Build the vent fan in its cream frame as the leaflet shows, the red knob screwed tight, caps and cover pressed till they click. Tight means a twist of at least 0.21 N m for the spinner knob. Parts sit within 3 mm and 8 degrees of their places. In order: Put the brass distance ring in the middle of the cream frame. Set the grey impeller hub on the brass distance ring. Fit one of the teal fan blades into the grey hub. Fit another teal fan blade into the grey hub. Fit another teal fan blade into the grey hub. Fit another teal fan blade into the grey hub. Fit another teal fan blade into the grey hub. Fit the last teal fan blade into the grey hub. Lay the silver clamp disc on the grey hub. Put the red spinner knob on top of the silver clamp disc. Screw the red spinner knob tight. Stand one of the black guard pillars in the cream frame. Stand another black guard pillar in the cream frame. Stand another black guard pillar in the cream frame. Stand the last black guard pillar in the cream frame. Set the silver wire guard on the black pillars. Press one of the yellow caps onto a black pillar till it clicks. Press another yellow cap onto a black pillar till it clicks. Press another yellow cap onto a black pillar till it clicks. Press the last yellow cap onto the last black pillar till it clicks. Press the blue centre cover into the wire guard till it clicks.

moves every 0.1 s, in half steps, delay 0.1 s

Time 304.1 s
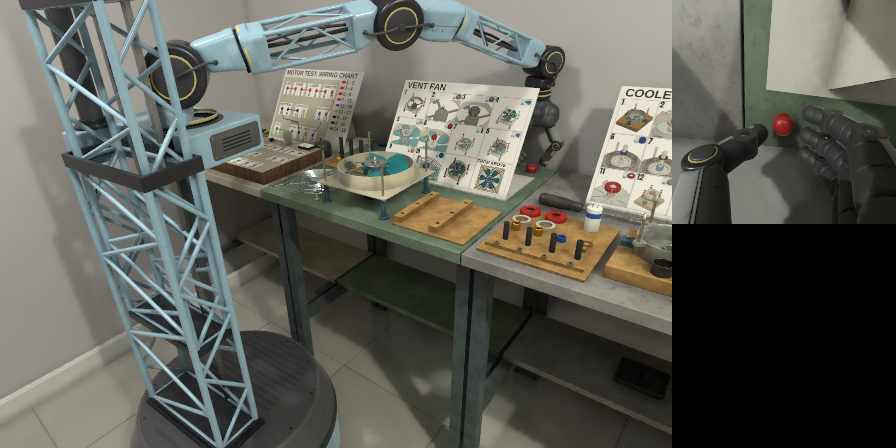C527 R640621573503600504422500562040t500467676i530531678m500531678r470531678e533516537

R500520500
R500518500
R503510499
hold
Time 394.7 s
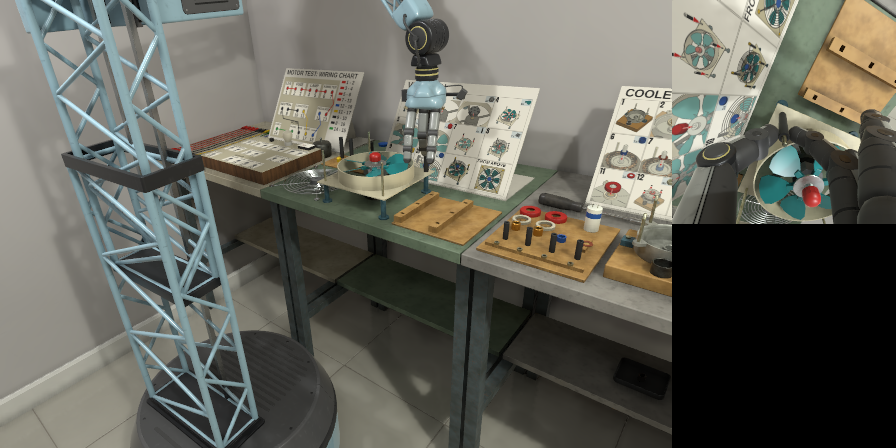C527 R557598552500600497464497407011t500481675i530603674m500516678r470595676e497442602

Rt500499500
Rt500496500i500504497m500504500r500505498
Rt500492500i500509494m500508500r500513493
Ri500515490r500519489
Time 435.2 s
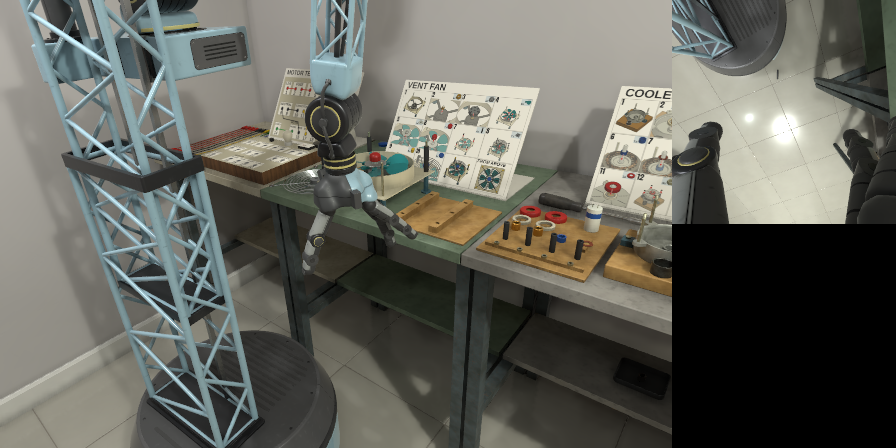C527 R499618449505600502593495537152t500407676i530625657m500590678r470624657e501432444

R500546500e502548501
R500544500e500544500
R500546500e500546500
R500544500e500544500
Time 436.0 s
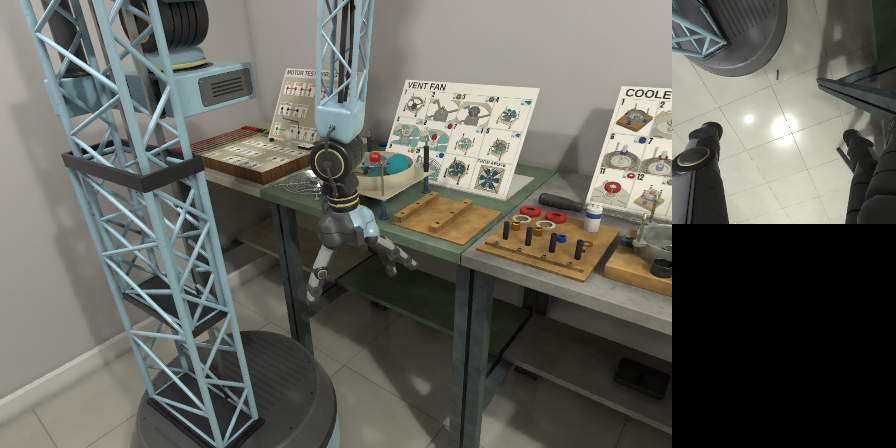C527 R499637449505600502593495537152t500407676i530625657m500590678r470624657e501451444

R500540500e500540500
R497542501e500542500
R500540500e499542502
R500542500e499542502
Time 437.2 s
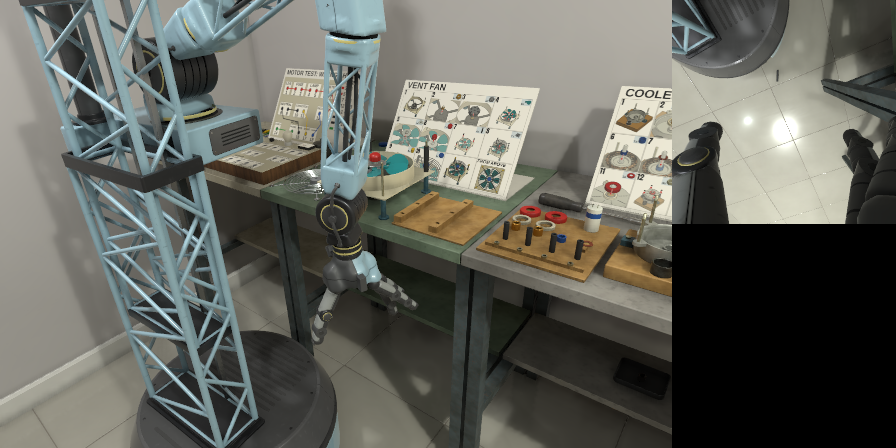C527 R499662449505600502593495537152t500407676i530625657m500590678r470624657e501477444

R500536500e497536501
R500530500e494530503
R499520502e495520502
R500510500e497510501
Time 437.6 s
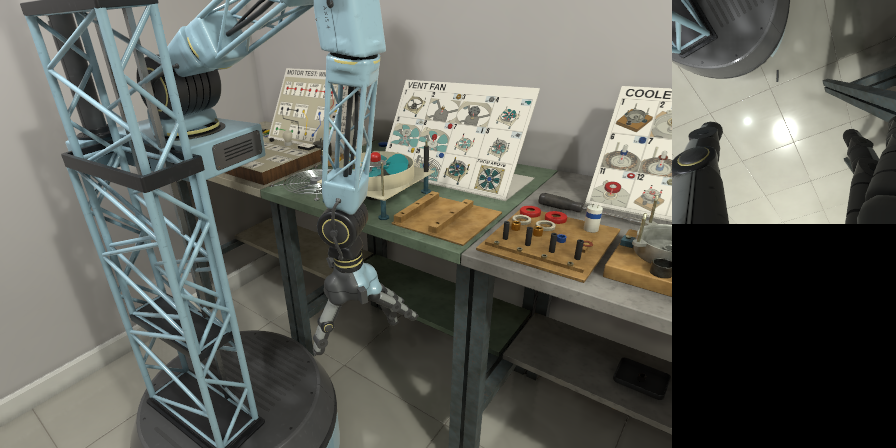C527 R499669449505600502593495537152t500407676i530625657m500590678r470624657e501484445

Re500504500
hold
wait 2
R499504502
R499512502e501512498
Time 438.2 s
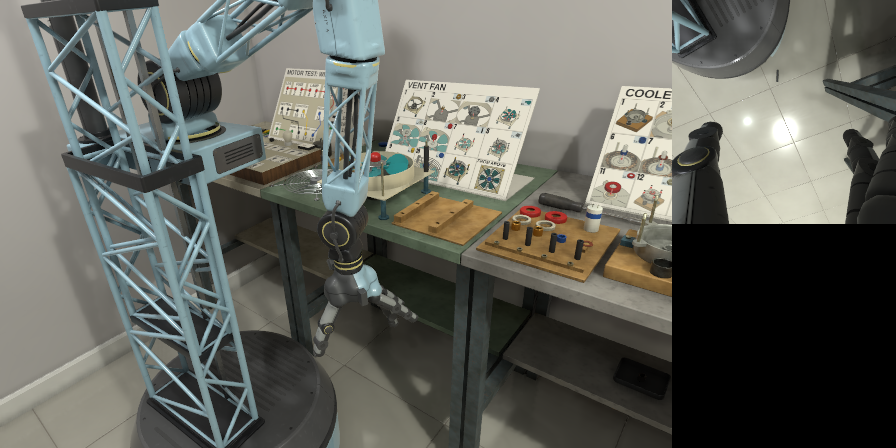C527 R499670449505600502593495537152t500407676i530625657m500590678r470624657e501485445

R500520500e500520500
R500528500e498528499
R500534500e499534502
R498542499e500542500
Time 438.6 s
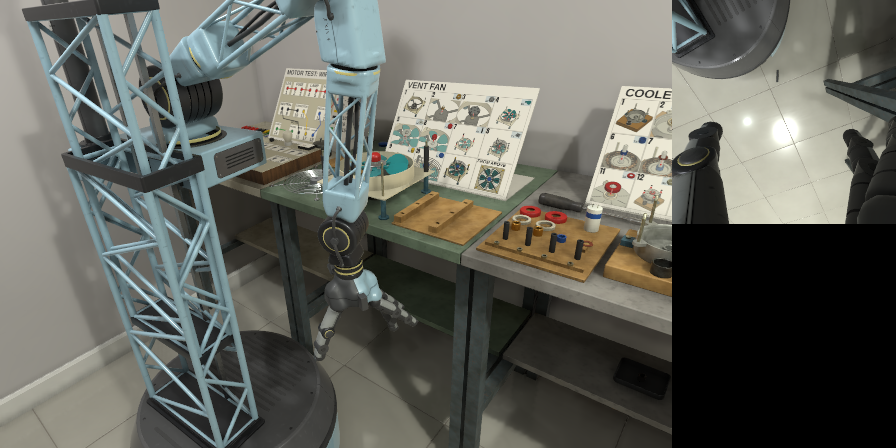C527 R499674449505600502593495537152t500407676i530625657m500590678r470624657e501489445

R500548500e503550499
R500556500e506556497
R500552500e505552498
R500544500e502544501
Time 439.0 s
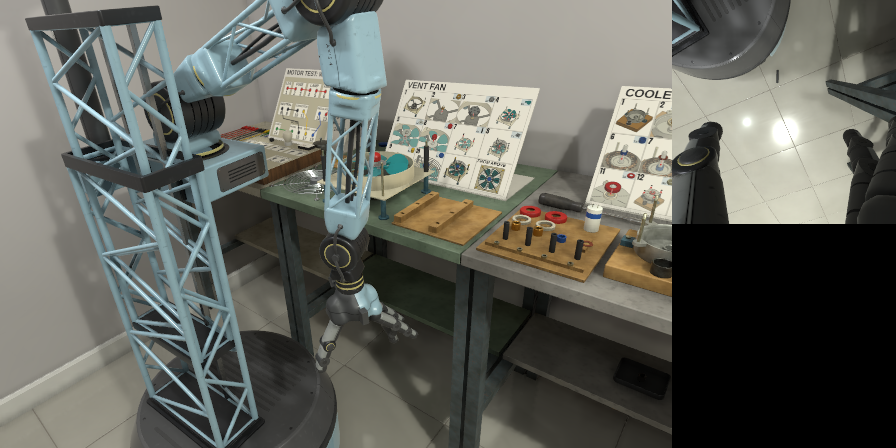C527 R499684449505600502593495537152t500407676i530625657m500590678r470624657e501499444

R500540500e499540502
R500546500e500546500
R500544500e500544500
R500540500e498540499
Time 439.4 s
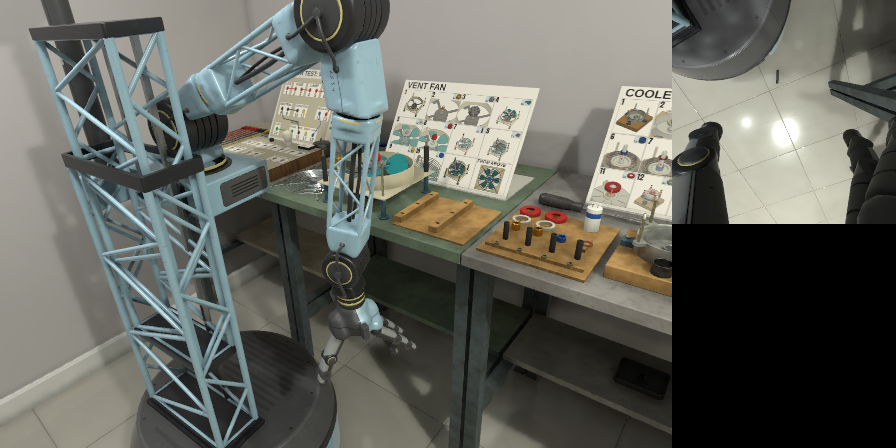C527 R499693449505600502593495537152t500407676i530625657m500590678r470624657e502508444

R500542500e500542500
R500544500e500544500
R500546500e500546500
R500546500e500546500
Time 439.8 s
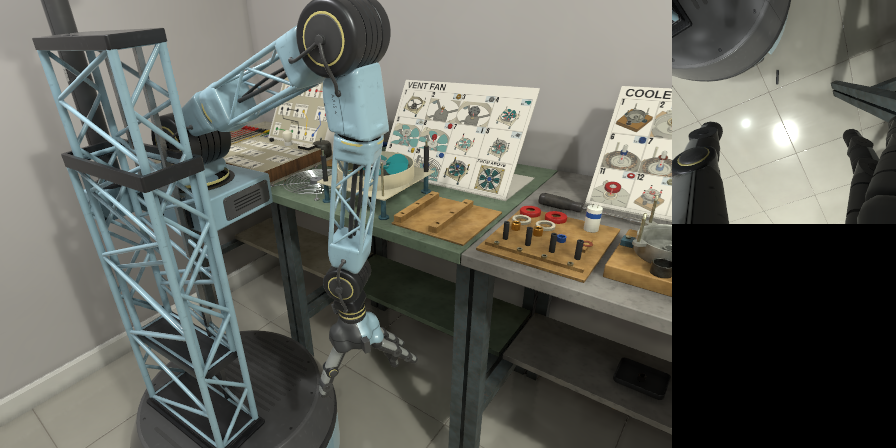C527 R499702449505600502593495537152t500407676i530625657m500590678r470624657e501517444

R500546500e500546500
R500546500e500546500
R500546500e500546500
R500544500e500544500
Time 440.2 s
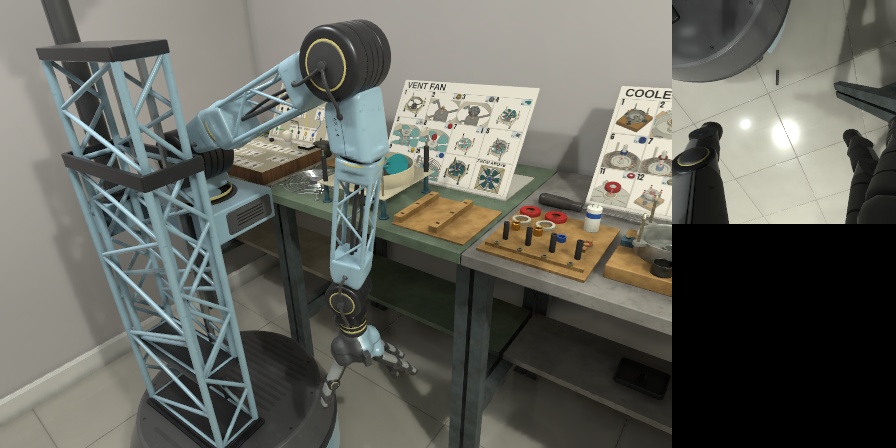C527 R499711449505600502593495537152t500407676i530625657m500590678r470624657e501527444

R500540500e500542500
R500540500e500540500
R500544500e500544500
R500544500e500546500
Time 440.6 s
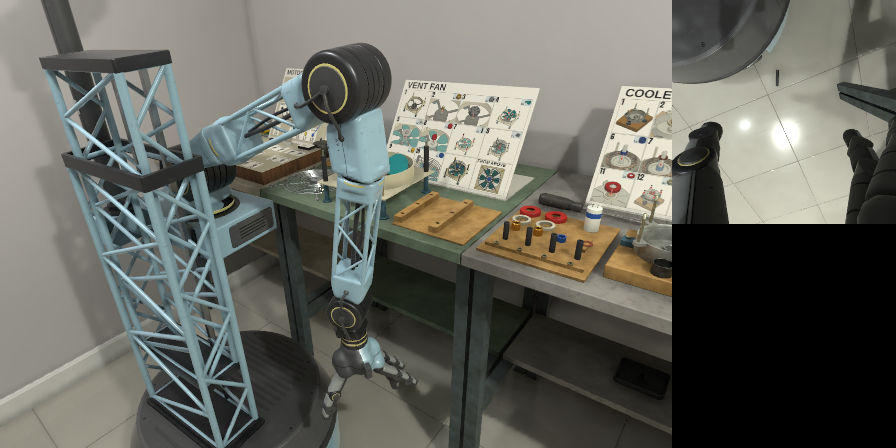C527 R499719449505600502593495537152t500407676i530625657m500590678r470624657e501535444

R499540502e499542502
R500542500e500542500
R500544500e500544500
R498544499e500544500
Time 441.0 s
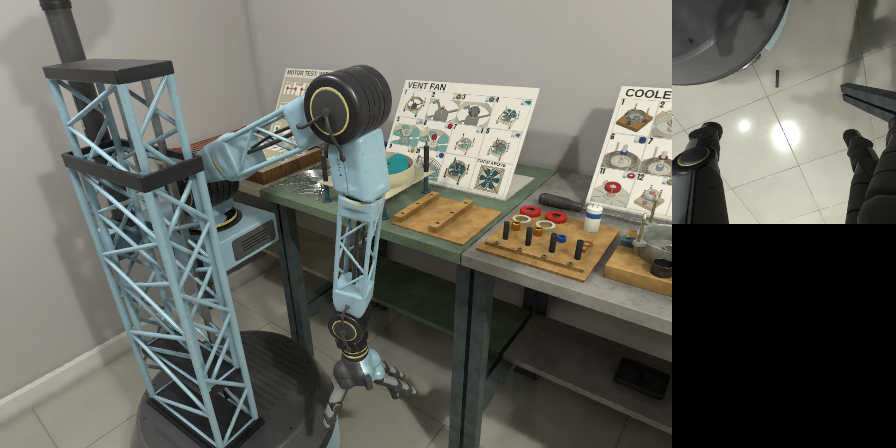C527 R499729449505600502593495537152t500407676i530625657m500590678r470624657e501544444

R500542500e500542500
R500540500e500540500
R500540500e500540500
R500542500e500542500
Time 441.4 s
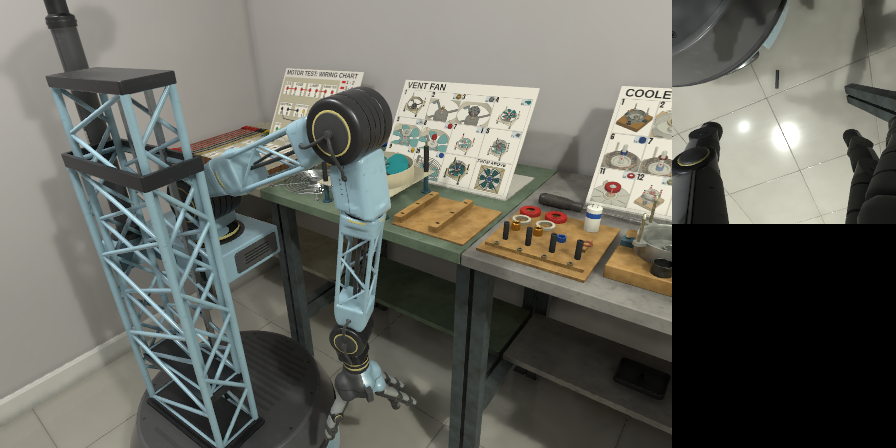C527 R499738449505600502593495537152t500407676i530625657m500590678r470624657e501553444

R500540500e499540502
R500534500e495534502
R500524500e495524502
R500516500e497516501
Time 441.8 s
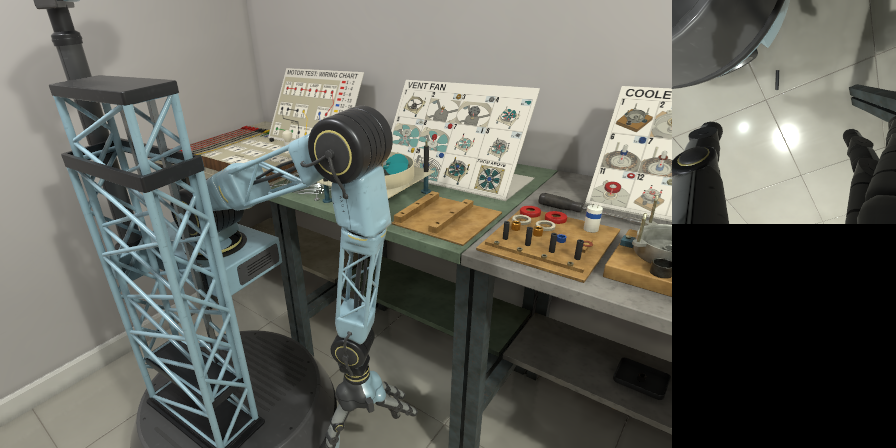C527 R499746449505600502593495537152t500407676i530625657m500590678r470624657e501561445

Re500506500
hold
hold
R497524501502500501500t500503500m500497500
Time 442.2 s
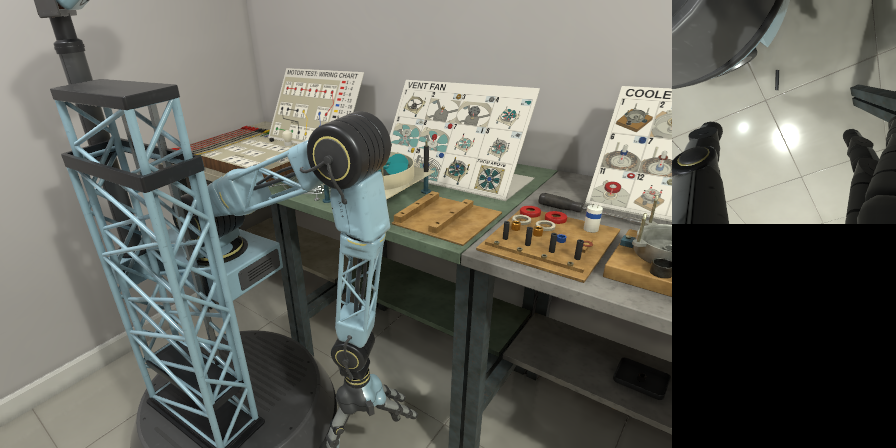C527 R499747449505600502593495537152t500407676i530625657m500590678r470624657e500563445

R496546503t500507500m500494500
R496562503503500502500t500509500m500491500
R498564503504500500500t500510499m500490499
R496568503504500500500t500510499m500490499
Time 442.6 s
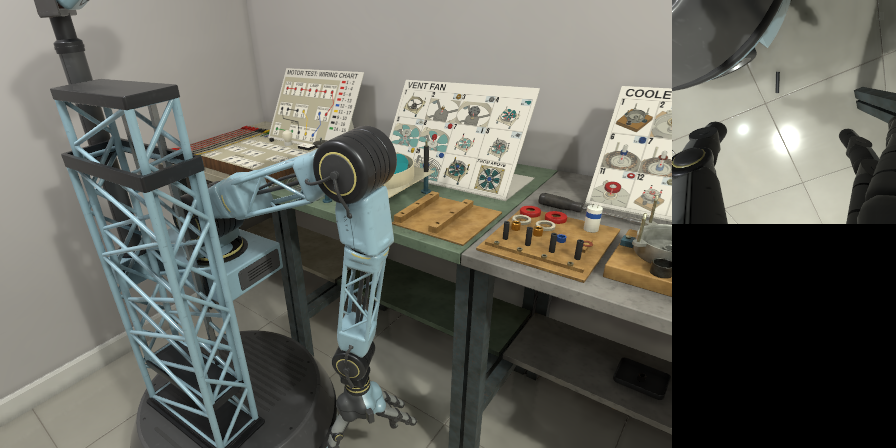C527 R499755449504600503593495537145t500414676i530625657m500583679r470624657e503571442

R495568504504500500500t500508500m500490500
R495568504503500502500t500507500m500490500
R494568503503500502500t500506500m500490500
R495568504t500507500m500489500
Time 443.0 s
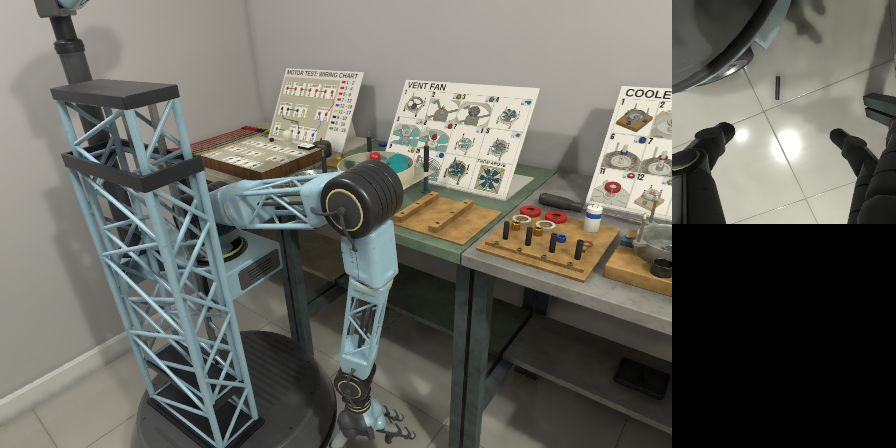C527 R498769450503600506593495537122t500425676i530625657m500570678r470624657e505585437

R496568503503500499500t500508500m500489500
R496568503504498500500t500508500m500489500
R495568502t500508500m500489500
R495566502503500502500t500508500m500489498
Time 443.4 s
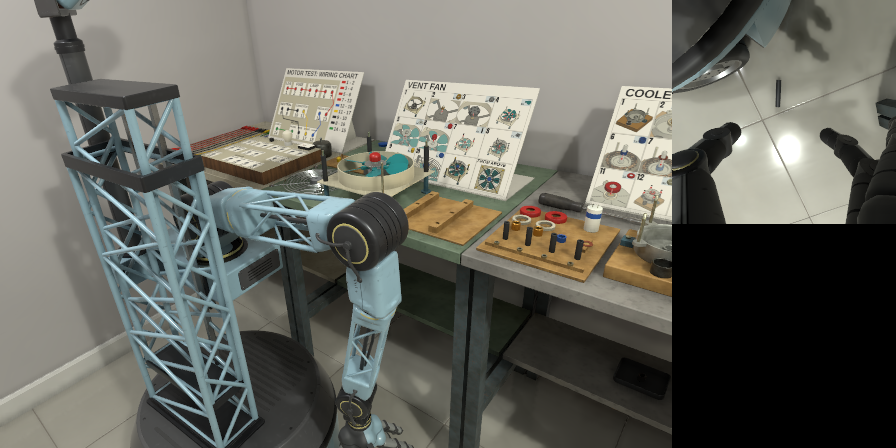C527 R497783451502600509593495538100t500433676i530625657m500556678r470624657e506600433

R495564504t500509500m500489493
R495560504502500501500t500509500m500489488
R496558507503500499500t500510499m500490485
R496552507t500509500m500490489
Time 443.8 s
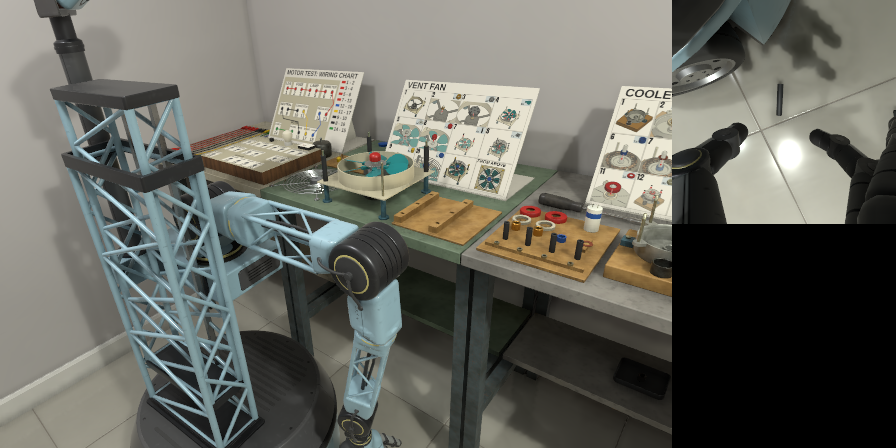C527 R496797452501599511593495538075t500442676i530625657m500541671r470624657e506613431

R496548507t500509496m500490494
R496544507t500510491m500490498
R495542509t500511486m500495500
R495542509t500510486m500495500
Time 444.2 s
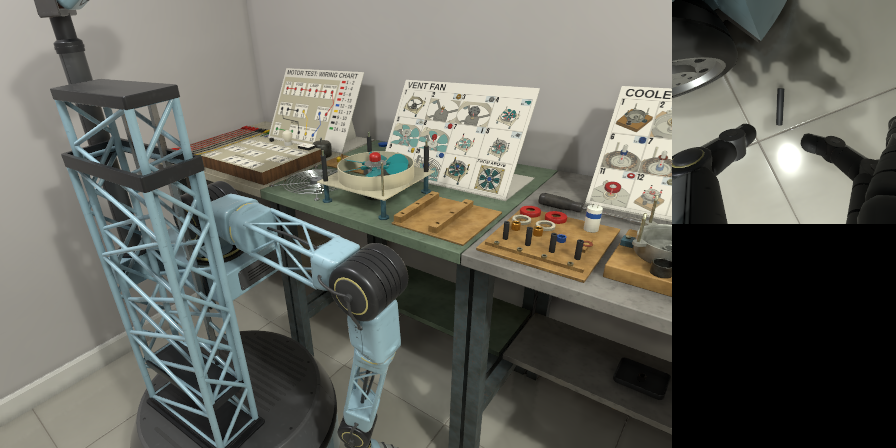C527 R495807453501599512593495537051t500454672i530625657m500528660r470624657e505624430

R495540509t500510490m500496500
R495540509t500508495
R495538509t500507499
R495538509t500506501
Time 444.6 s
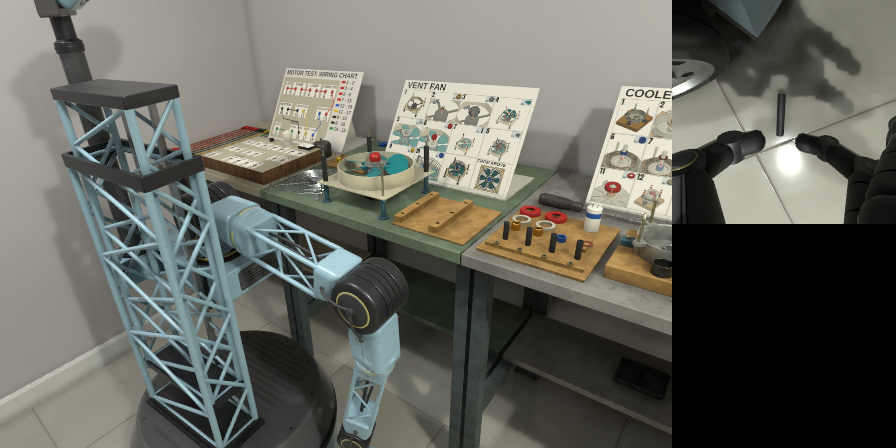C527 R494815455501599512593495537032t500467657i530625657m500523660r470624657e505633431

R495534509t500506501
R498520503t500503500i500499501m500497499r500499501
R499506502t500501500i500500501m500500501r500501500
Rm500499500
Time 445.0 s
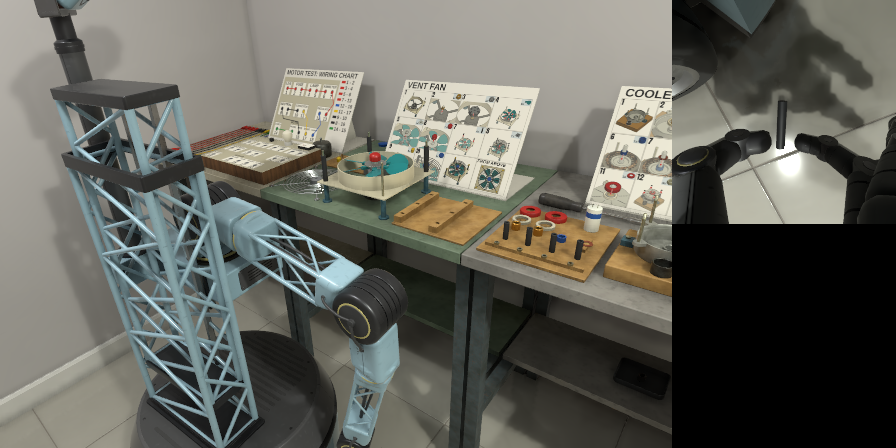C527 R493822456501599512593495537025t500474658i530625657m500522660r470624657e505639433

Rt500501500m500501500
R500502500m500501500
R499512502i500501499
R497522505t500501500
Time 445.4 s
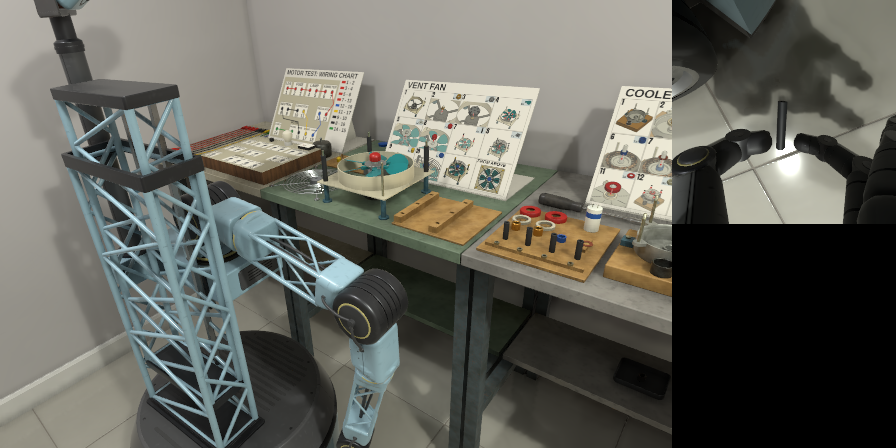C527 R493822456501599512593495537024t500474658i530624658m500522660r470624657e505639433

R496526507
R496526507
R495522504
R496518503
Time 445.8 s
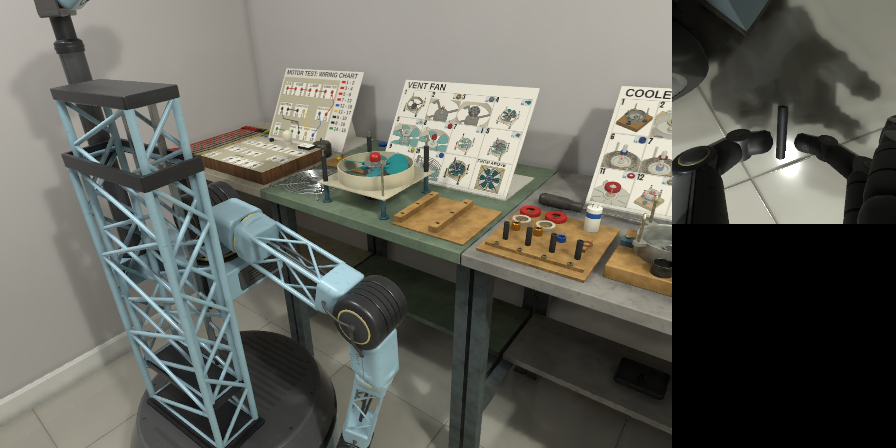C527 R493827457501599512593495538024t500475658i530623658m500522660r470624658e505644434

R499514502
R500514500
R500508500
hold
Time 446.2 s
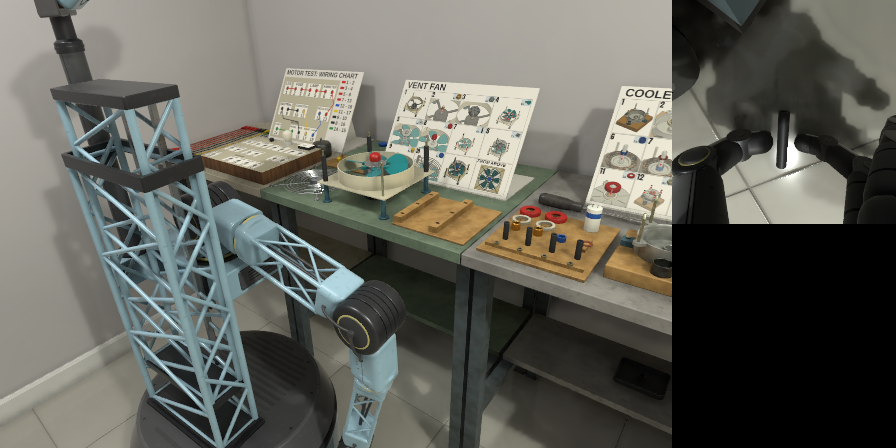C527 R493830458501599512593495538024t500475658i530623658m500522660r470624658e504648435

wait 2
Rt500502500m500498500
Rt500505500m500495500
hold
Rt500504500m500495500
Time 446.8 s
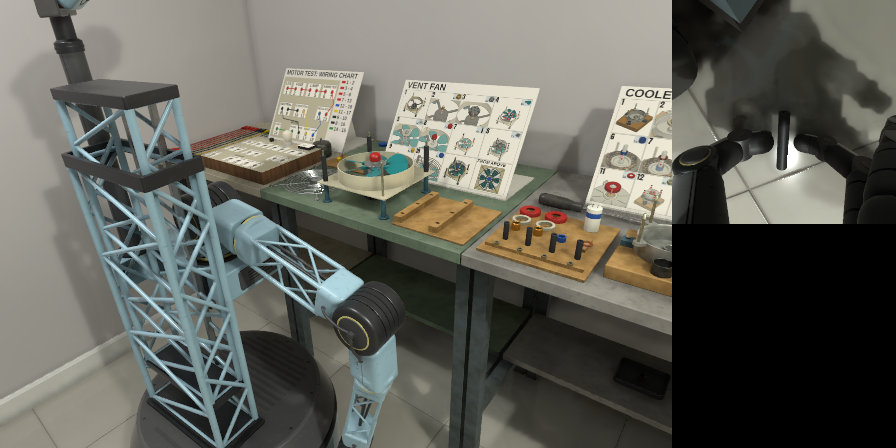C527 R492831458501599512593495537020t500477658i530623658m500520660r470624658e504648435

Rt500503500m500495500
Rt500503500m500495500
Rt500504500m500495500
Rt500504500m500498500
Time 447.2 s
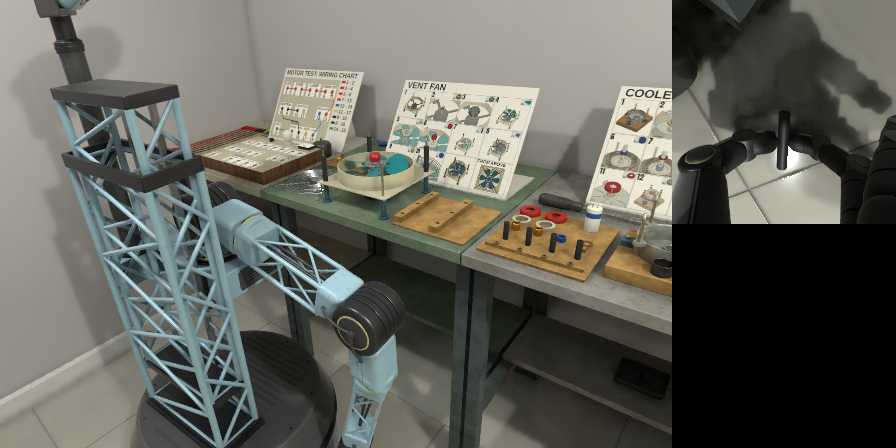C527 R493831458501599512593495537010t500481658i530623658m500514660r470624658e504648435

Rt500500499m500498499
Rt500502497i500499501m500494496r500498502
Rt500504496i500495504m500490494r500494505
Rt500505497i500491507r500490508
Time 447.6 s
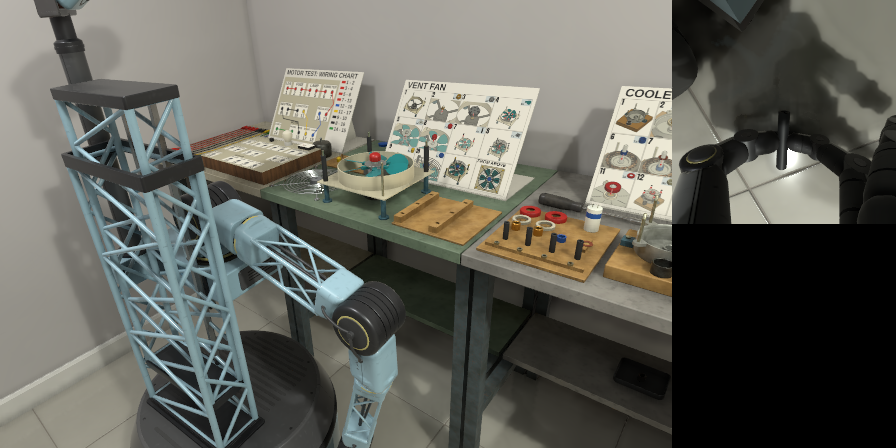C527 R493831458501599512593495537007t500482658i530623659m500513660r470624658e504648435

Rt500506497i500492506m500490495
Ri500492506r500492506
Ri500492505r500492505
Ri500492505r500492505
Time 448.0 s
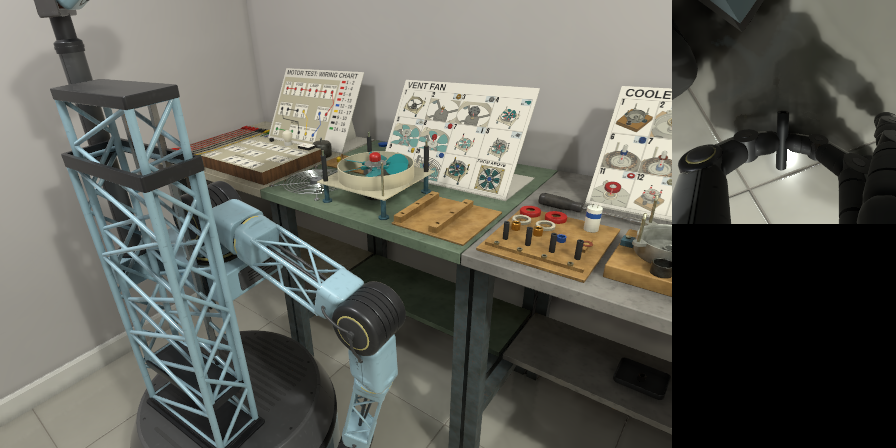C527 R493831458501599512593495537006t500483657i530613666m500512659r470614666e504648435

R501496498i500492505r500492505
R499490497i500492505r500492505
R500486496t500507497i500493504m500490495r500492505
R502482497r500493504
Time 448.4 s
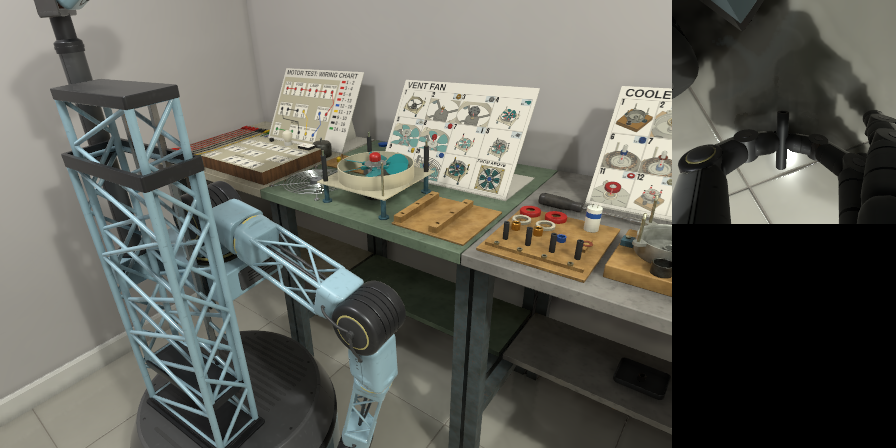C527 R493830458501599512593494538006t500483657i530603673m500512659r470607670e504647434

R502480497
R502480497t500506497i500498501r500496502
R502480497
R502478497
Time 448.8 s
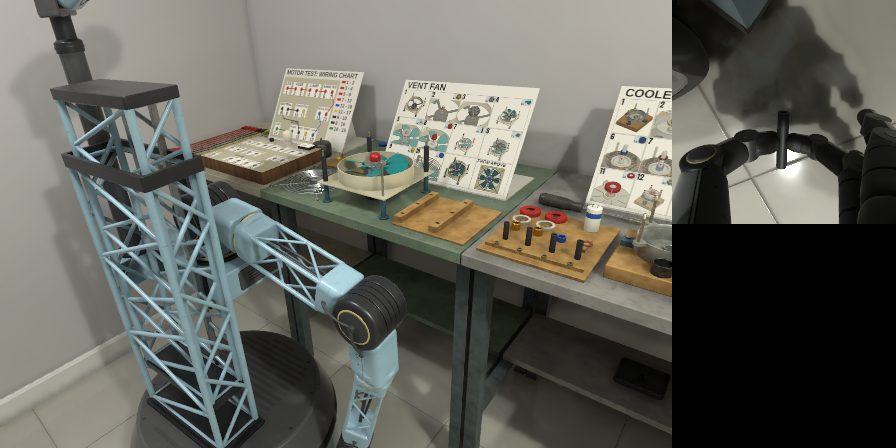C527 R493826457501599512593494537005t500483658i530599675m500512660r470600674e505643434

R502478497i500498500r500497501
R503478495
R502486497i500498501m500489494r500497501
hold
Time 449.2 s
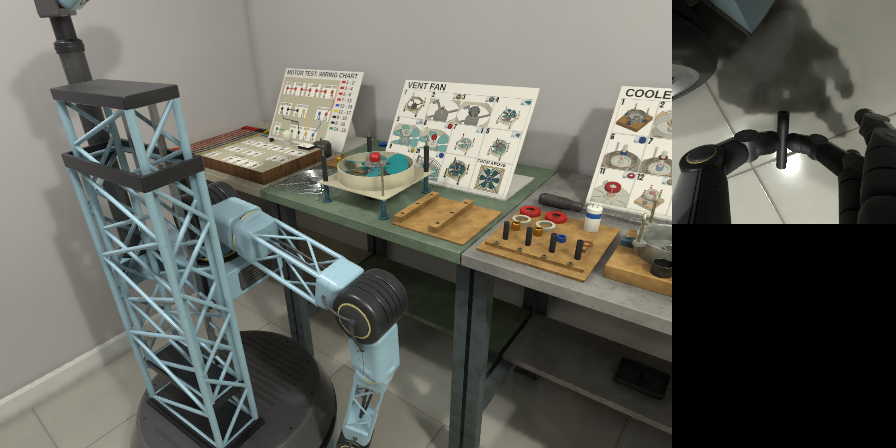C527 R493822456501599512593494537005t500483658i530596676m500512660r470597675e505639433

hold
hold
R504480493
R508462486
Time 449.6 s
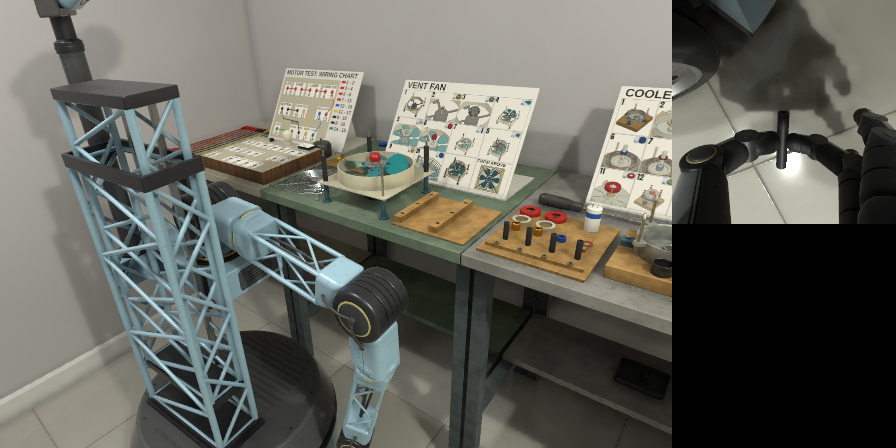C527 R493821456501599512593495537005t500483658i530595676m500512660r470595676e505638433

R512450479
R511450481
R511444481
R510438483
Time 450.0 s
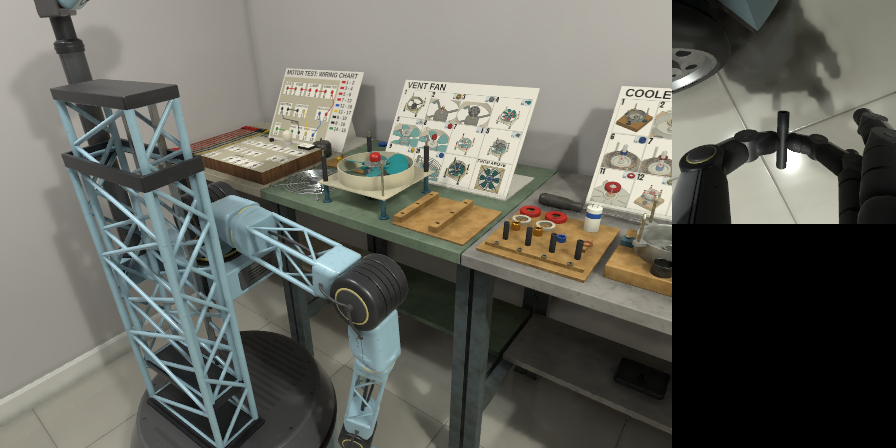C527 R496811452501599512593494537005t500483658i530595676m500512660r470595676e505629430

R509424484
R507410488
R504398493
R501392498
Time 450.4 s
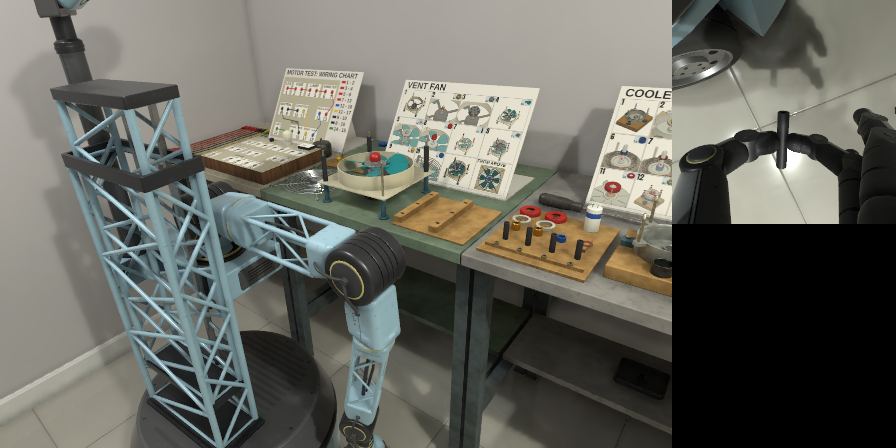C527 R497794449501599512593494537005t500483658i530595676m500512660r470595676e504613429

R500388500
R502388501
R502388501
R503388499
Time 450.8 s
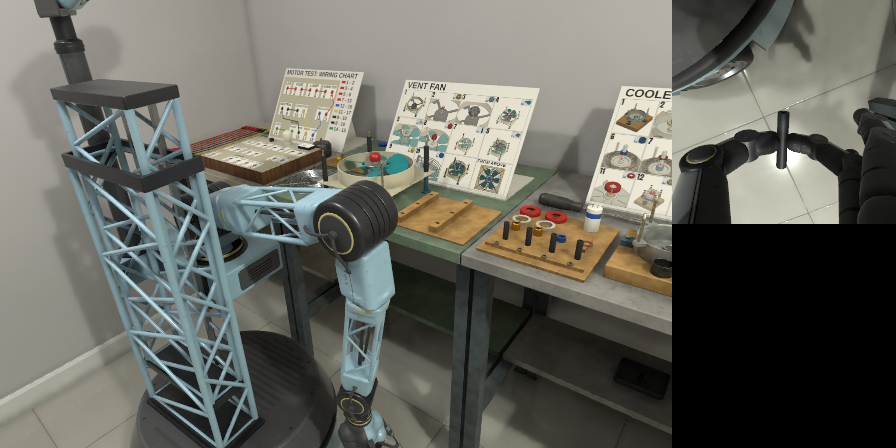C527 R497771449502599511593494537005t500483658i530595676m500512660r470595676e501590430

R501386498
R500388500
R500388500
R500394500
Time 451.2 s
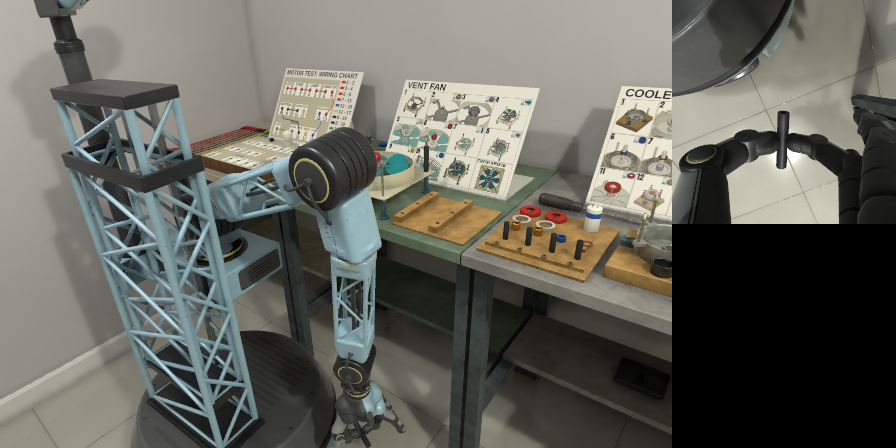C527 R497748449502599511593494537005t500483658i530595676m500512660r470595676e493567433

R501412498
R503436499
R500466500
hold
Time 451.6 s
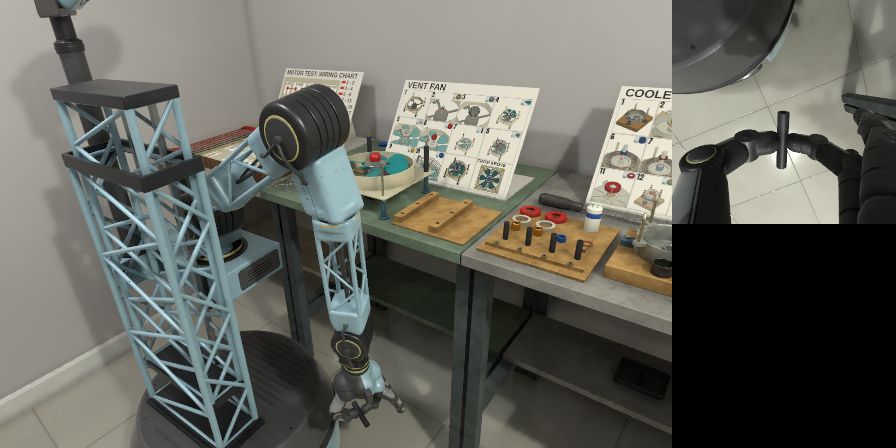C527 R497732449501599511593494537005t500483658i530595676m500512660r470595676e483549437

R500500500
hold
hold
hold
R500498500
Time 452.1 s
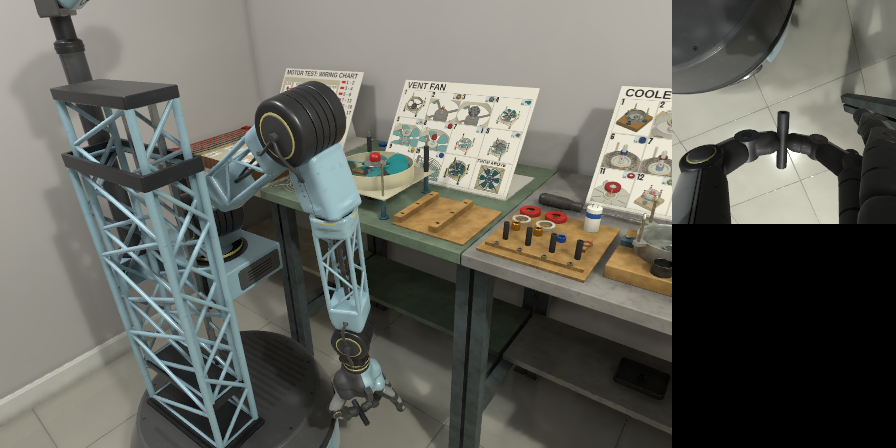C527 R497731449501599512593494537005t500483658i530595676m500512660r470595676e481548436

R500492500e506492506
R500484500e506484506
R500476500e503476502
R500470500e500470500
